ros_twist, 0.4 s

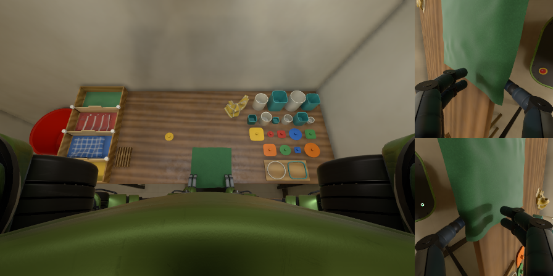R 196 -112 11, 71 7 -70, 71 -3 71, 56, tips 0 -37 145, 12 36 147, -12 36 147. L 197 74 11, 70 -6 -71, -71 -2 -70, 56, tips 0 37 145, 12 -36 147, -12 -36 147. Base. Head 0 69. Camera 87 0 986, 36 0 -93, 0 -100 0

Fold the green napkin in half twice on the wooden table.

right_twist: {linear: {x: -0.006, y: 0.000, z: 0.021}, angular: {x: 0.00, y: 0.00, z: 0.00}}
right_gripper: {position: 0.056}
right_thumb: {thumb_x: 0.000, thumb_y: 0.000, thumb_z: 0.000}
right_index: {index_x: 0.000, index_y: 0.000, index_z: 0.000}
right_middle: {middle_x: 0.000, middle_y: 0.000, middle_z: 0.000}
left_twist: {linear: {x: -0.008, y: 0.000, z: 0.021}, angular: {x: 0.00, y: 0.00, z: 0.00}}
left_gripper: {position: 0.056}
left_thumb: {thumb_x: 0.000, thumb_y: 0.000, thumb_z: 0.000}
left_index: {index_x: 0.000, index_y: 0.000, index_z: 0.000}
left_middle: {middle_x: 0.000, middle_y: 0.000, middle_z: 0.000}
cmd_vel: {linear: {x: 0.000, y: 0.000}, angular: {z: 0.000}}
head: {pan: 0.00, tilt: 0.00}
